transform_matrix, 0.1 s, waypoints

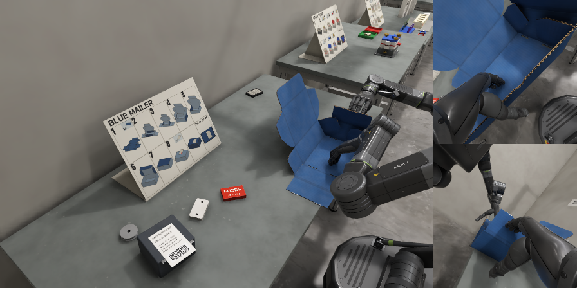R 375 -189 872, -3 65 -76, -2 76 66, 96, tips 15 -13 123, 22 106 124, 4 106 125, -13 107 122, -28 104 103. L 320 53 806, -19 4 -98, -96 18 20, 84, tips 44 -5 124, 21 -104 125, 6 -105 123, -13 -107 122, -28 -104 102. Base. Camera 198 1049 1550, 48 -64 -60, -79 -61 1
right matrix: -1.000 -0.018 -0.026 0.375 -0.031 0.755 0.655 -0.189 0.008 0.655 -0.756 0.872; gripper: 0.096; thumb: 0.015 -0.013 0.123; index: 0.022 0.106 0.124; middle: 0.004 0.106 0.125; ring: -0.013 0.107 0.122; little: -0.028 0.104 0.103
left matrix: -0.186 -0.964 -0.192 0.320 -0.983 0.182 0.037 0.053 -0.001 0.196 -0.981 0.806; gripper: 0.084; thumb: 0.044 -0.005 0.124; index: 0.021 -0.104 0.125; middle: 0.006 -0.105 0.123; ring: -0.013 -0.107 0.122; little: -0.028 -0.104 0.102
base: 0.000 0.000 0.000

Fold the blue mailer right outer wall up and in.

right matrix: -1.000 -0.017 -0.026 0.376 -0.030 0.759 0.651 -0.190 0.009 0.651 -0.759 0.871; index: 0.021 0.107 0.124; middle: 0.004 0.107 0.125; little: -0.028 0.105 0.102
left matrix: -0.185 -0.956 -0.229 0.318 -0.983 0.179 0.045 0.054 -0.002 0.233 -0.972 0.798; thumb: 0.044 -0.006 0.124; index: 0.021 -0.105 0.125; middle: 0.006 -0.106 0.124; ring: -0.012 -0.107 0.122; little: -0.027 -0.104 0.103
